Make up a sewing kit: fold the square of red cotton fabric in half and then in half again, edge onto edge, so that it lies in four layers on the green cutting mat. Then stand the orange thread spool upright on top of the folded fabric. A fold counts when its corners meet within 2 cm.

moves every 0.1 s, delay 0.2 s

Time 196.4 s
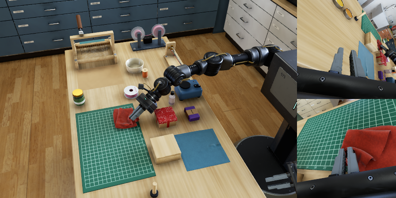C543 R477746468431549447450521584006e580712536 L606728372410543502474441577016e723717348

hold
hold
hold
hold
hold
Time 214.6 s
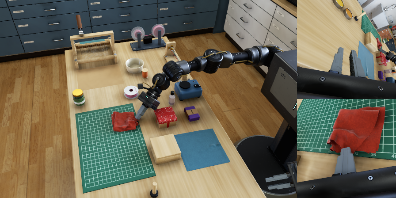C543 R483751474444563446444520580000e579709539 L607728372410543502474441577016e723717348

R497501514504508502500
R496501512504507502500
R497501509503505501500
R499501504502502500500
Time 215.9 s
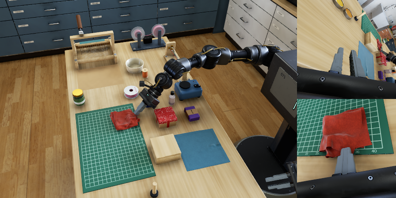C543 R482750481435565461455509589000e579705544 L606728372410543502474441577016e723717348

R511490505
R504497502502501499500
hold
hold
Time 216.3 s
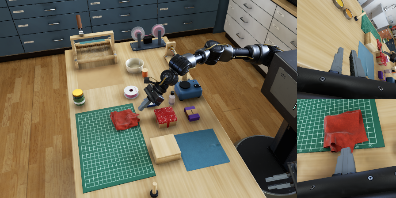C543 R487744483434569470460502592000e580700543 L607728372410543502474441577016e723717348

R501500500
hold
hold
R500500500500500500520
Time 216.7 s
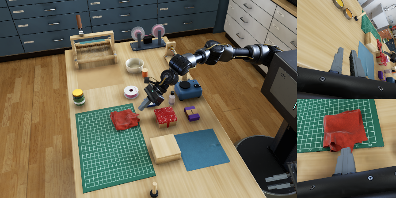C543 R487744483434569470460501592000e580699543 L606728372410543502474441577016e723717348

hold
hold
hold
hold
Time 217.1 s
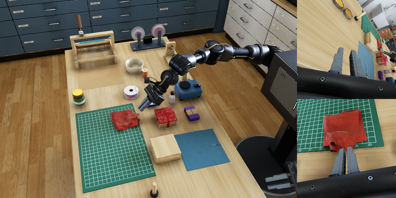C543 R487744483434569470460501592019e580699543 L606728372410543502474441577016e723717348

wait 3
R500501488493491499500
R501502477487483498500
R499504476486482498500
R497504480488485499500
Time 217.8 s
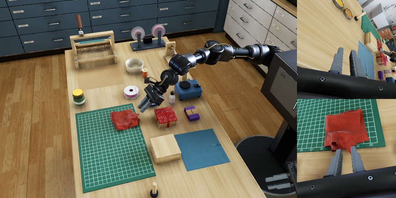C543 R488745478440567457450510586020e579702545 L607728372410543503474441577016e723717348

R496507485491490499500
R494509491494494500500
R494509495
R496506497498499501500
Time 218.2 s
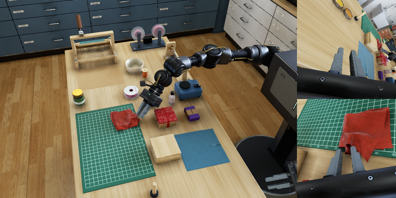C543 R486747472448562441438521576020e579708540 L606728372410543502474441577016e723717348

R498503498
hold
hold
hold
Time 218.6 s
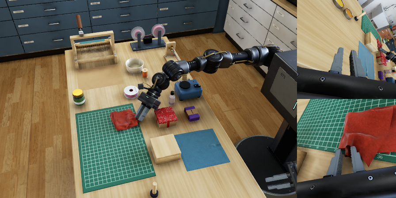C543 R485750470449560438437522574020e580710537 L606728372410543502474441577016e723717348

R500500500500500500497
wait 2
R500499500500500500497
hold
R500499500500500500497
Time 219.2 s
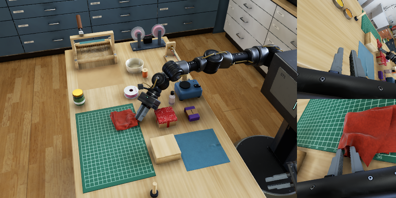C543 R485750470449560438437522574014e580710537 L606728372410543502474441577016e723717348

hold
R500500500500500500497
hold
R500500500500500500497
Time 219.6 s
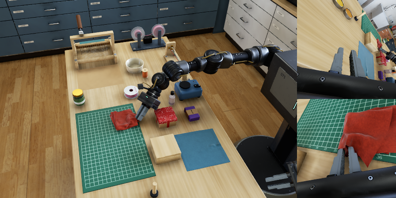C543 R485749470449560438437522574005e580710537 L606728372410543502474441577016e723717348

hold
hold
hold
hold
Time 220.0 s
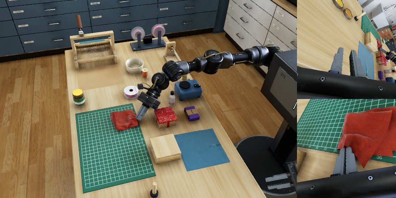C543 R485750470449560438437522574002e580710537 L606728372410543502474441577016e723717348

R500494501501501501508
R500488501502502502500
R499482501503504502500
R498481500503506503500
R497480499503508504500
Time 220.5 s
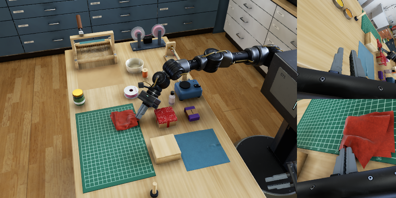C543 R485745471446560441438519576002e580707537 L606728372410543502474441577016e723717348

R497483499503507503500
R498490500501504502500
hold
hold
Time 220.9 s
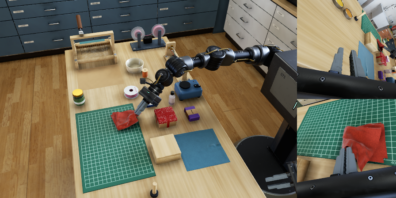C543 R484739470438559449445514582002e581703535 L607728372410543502474441577016e723717348

R500500500500500500500
hold
hold
hold
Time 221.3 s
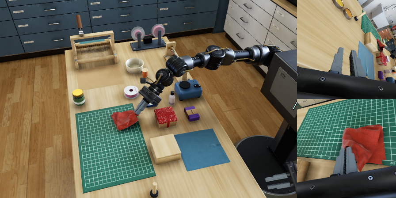C543 R483739470438559449445514582002e581703536 L606728372410543502474441577016e723717348

R500505498499499499500
R500509496498498499500
R499512494497496498500
R499513495496496498500
